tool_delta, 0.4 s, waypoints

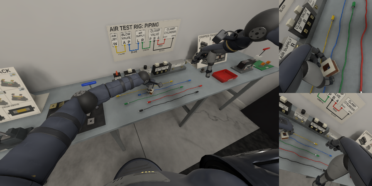R 301 262 400, 0 100 0, -18 0 98, 96, tips 15 -12 123, 21 106 124, 4 106 125, -13 107 122, -28 104 102. L 85 528 498, 0 100 0, -50 0 -87, 30, tips 15 -16 125, 15 -78 125, 6 -44 74, -10 -40 66, -21 -39 60. Base. Camera 550, 0 75 66, 100 0 0

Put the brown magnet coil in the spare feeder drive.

R501500500500500500500 L500500499500500499488t500491500i500508500m500500500r500500500l500500500 B500500500
